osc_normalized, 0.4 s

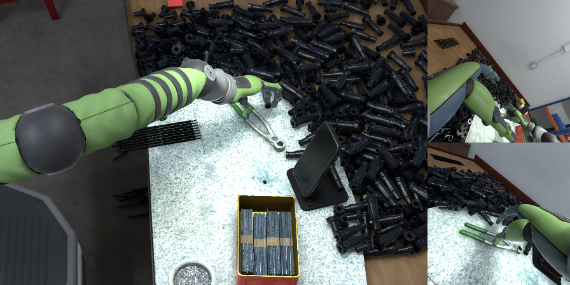R 779 10 801, 12 9 -99, 92 36 14, 50, tips 17 44 146, 28 106 145, 8 112 144. L 642 301 999, 36 -93 -12, -92 -37 14, 118, tips 15 27 141, 23 -110 144, 6 -110 144. Camera 577 -937 1921, 8 61 -78, 99 -13 0

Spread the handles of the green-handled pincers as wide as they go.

[-0.008, 0.128, -0.020, 0.233, -0.297, 0.033, 0.17, 0.000, 0.000, 0.000, -0.017, 0.005, -0.007, -0.002, -0.006, -0.001, 0.000, 0.000, 0.000, 0.000, 0.000, 0.000, -1.00, 0.000, 0.000, 0.000, 0.000, 0.000, 0.000, 0.000, 0.000, 0.000]
